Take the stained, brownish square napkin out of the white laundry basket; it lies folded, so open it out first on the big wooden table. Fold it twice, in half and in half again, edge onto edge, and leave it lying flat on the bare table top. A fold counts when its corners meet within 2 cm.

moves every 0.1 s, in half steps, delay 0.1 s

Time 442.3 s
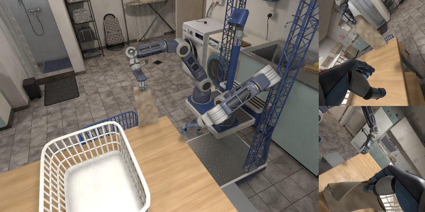C539 R464666498506599487540486410000t512532606i516544606m502541607r489539602e524629554 L528699435492600504590509457048t513491605i518431606m504431606r490430602e620635461

hold
hold
hold
hold
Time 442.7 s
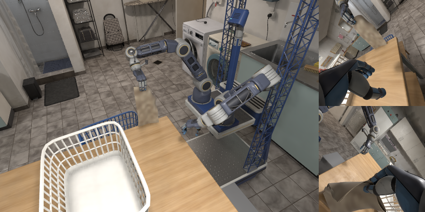C539 R464666498506599487540486410000t512532606i516544606m502541607r489539602e524629554 L528699435492600504590509457048t513491605i518431606m504431606r490430602e620635461

hold
hold
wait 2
R496490516
R489484532
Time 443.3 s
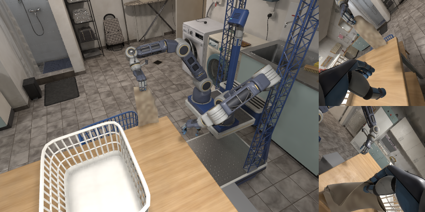C539 R464666498506599487540486410000t512532606i516544606m502541607r489539602e524629554 L528699435492600504590509457048t513491605i518431606m504431606r490430602e620635461

R486494539503500501500
R487512533505498501500
R493528519
R503536501504500502500
